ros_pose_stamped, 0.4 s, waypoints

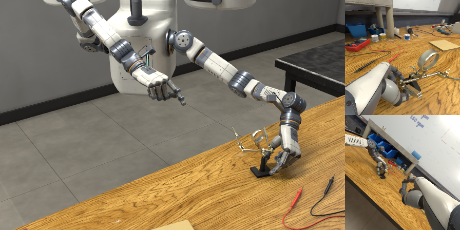R 451 186 176, 18 31 -93, 49 79 36, 0, tips 33 78 94, 28 110 121, 5 41 64, -10 38 59, -22 37 55. L 501 510 17, 29 -55 -79, -88 -47 0, 21, tips 16 -22 124, 16 -72 125, 6 -44 67, -10 -40 59, -21 -39 54. Camera 1614 424 761, -87 -16 -46, -18 98 -2
right_pose: {position: {x: 0.4508, y: 0.1861, z: 0.1763}, orientation: {x: 0.269, y: 0.946, z: 0.178, w: 0.044}}
right_gripper: {position: 0.0000}
right_thumb: {thumb_x: 0.0331, thumb_y: 0.0780, thumb_z: 0.0944}
right_index: {index_x: 0.0284, index_y: 0.1097, index_z: 0.1213}
right_middle: {middle_x: 0.0054, middle_y: 0.0406, middle_z: 0.0637}
right_ring: {ring_x: -0.0102, ring_y: 0.0380, ring_z: 0.0586}
right_little: {little_x: -0.0222, little_y: 0.0373, little_z: 0.0545}
left_pose: {position: {x: 0.5015, y: 0.5102, z: 0.0173}, orientation: {x: 0.809, y: -0.488, z: 0.280, w: 0.170}}
left_gripper: {position: 0.0212}
left_thumb: {thumb_x: 0.0159, thumb_y: -0.0219, thumb_z: 0.1236}
left_index: {index_x: 0.0156, index_y: -0.0724, index_z: 0.1249}
left_middle: {middle_x: 0.0062, middle_y: -0.0437, middle_z: 0.0668}
left_ring: {ring_x: -0.0095, ring_y: -0.0397, ring_z: 0.0591}
left_little: {little_x: -0.0210, little_y: -0.0393, little_z: 0.0537}

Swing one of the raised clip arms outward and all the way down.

right_pose: {position: {x: 0.4581, y: 0.1951, z: 0.1637}, orientation: {x: 0.269, y: 0.946, z: 0.178, w: 0.044}}
right_thumb: {thumb_x: 0.0335, thumb_y: 0.0788, thumb_z: 0.0945}
right_index: {index_x: 0.0284, index_y: 0.1103, index_z: 0.1214}
right_middle: {middle_x: 0.0054, middle_y: 0.0407, middle_z: 0.0636}
right_ring: {ring_x: -0.0103, ring_y: 0.0381, ring_z: 0.0586}
right_little: {little_x: -0.0216, little_y: 0.0376, little_z: 0.0548}
left_pose: {position: {x: 0.4985, y: 0.4597, z: 0.0153}, orientation: {x: 0.809, y: -0.489, z: 0.278, w: 0.171}}
left_gripper: {position: 0.0019}
left_thumb: {thumb_x: 0.0182, thumb_y: -0.0499, thumb_z: 0.1162}
left_index: {index_x: 0.0191, index_y: -0.0451, index_z: 0.1164}
left_middle: {middle_x: 0.0062, middle_y: -0.0437, middle_z: 0.0638}
left_ring: {ring_x: -0.0095, ring_y: -0.0408, ring_z: 0.0575}
left_little: {little_x: -0.0211, little_y: -0.0407, little_z: 0.0517}
